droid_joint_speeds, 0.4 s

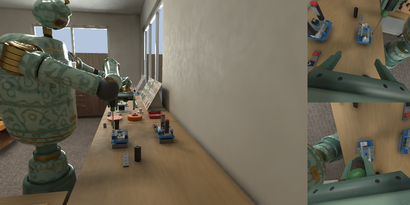R joints 74 2 -75 107 122 -134 -130, 337 61 999, -1 5 -100, 99 15 0, 29. L joints 45 71 -56 109 132 -69 -52, 397 242 940, 0 -71 -71, -100 0 0, 100. Torso joints 353. Base. Camera 455 -958 1216, 11 97 -20, 99 -11 1

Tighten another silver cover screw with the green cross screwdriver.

[-0.06, -0.03, 0.06, -0.04, 0.07, -0.14, -0.53, 1.00, 0.00, 0.00, 0.00, 0.00, 0.00, 0.00, 0.00, 0.09, 0.000, 0.000, 0.000, 0.000]
